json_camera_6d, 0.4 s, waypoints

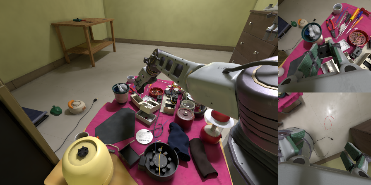R 845 -341 803, 0 81 58, 88 -28 39, 112. L 6 -50 716, -37 37 85, 80 -35 49, 32. Camera 567, 0 -81 -58
{"right": {"position": [0.845, -0.341, 0.803], "rotation": [-0.482, -0.509, 0.713, 0.876, -0.278, 0.394], "gripper": 0.112}, "left": {"position": [0.006, -0.050, 0.716], "rotation": [-0.480, -0.862, 0.164, 0.797, -0.350, 0.493], "gripper": 0.032}}

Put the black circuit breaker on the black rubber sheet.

{"right": {"position": [0.845, -0.341, 0.803], "rotation": [-0.482, -0.509, 0.713, 0.876, -0.278, 0.394], "gripper": 0.112}, "left": {"position": [-0.092, 0.055, 0.645], "rotation": [-0.598, -0.798, 0.080, 0.662, -0.435, 0.611], "gripper": 0.000}}
